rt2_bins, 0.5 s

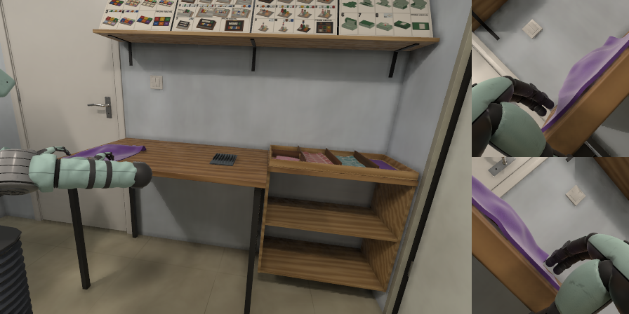R 629 -125 794, 72 4 -69, 69 5 72, 62, tips 13 2 104, 18 76 105, 4 77 105. L 629 113 796, 69 -16 -71, -69 16 -70, 65, tips 13 -1 105, 18 -78 105, 4 -79 105. Base. Camera -302 -863 1158, 95 14 -27, 16 -99 6

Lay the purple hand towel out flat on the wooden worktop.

0 127 128 125 128 127 124 60 128 128 128 128 128 128 128 128 128 127 127 124 130 134 123 33 128 129 127 128 127 128 128 128 128 128 128 128
